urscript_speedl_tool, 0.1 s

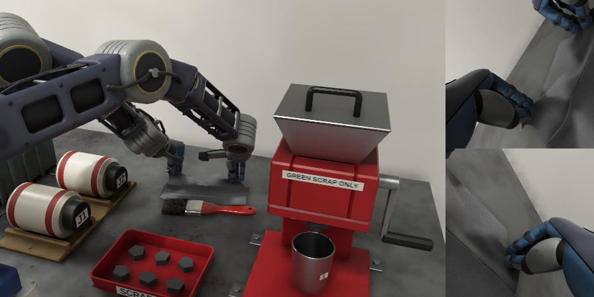R 32 559 939, 1 100 6, 1 -6 100, 0, tips 12 31 105, 18 44 106, 4 44 106, -11 38 102. L -117 538 947, 3 98 21, -41 20 -89, 0, tips 13 -30 105, 18 -42 105, 3 -42 105, -11 -38 102. Camera 580, 0 45 89, 100 -1 0

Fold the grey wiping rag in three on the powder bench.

speedl(in_tool([0.006, -0.022, -0.035, -0.43, -0.04, 0.01]), a=5) # right
rq_move(255) # right
set_thumb([0.000, 0.000, 0.000]) # right
set_index([0.000, 0.000, 0.000]) # right
set_middle([0.000, 0.000, 0.000]) # right
set_ring([0.000, 0.000, 0.000]) # right
speedl(in_tool([0.007, 0.020, 0.000, 0.15, -0.06, -0.01]), a=5) # left
rq_move(255) # left
set_thumb([0.000, 0.000, 0.000]) # left
set_index([0.000, 0.000, 0.000]) # left
set_middle([0.000, 0.000, 0.000]) # left
set_ring([0.000, 0.000, 0.000]) # left
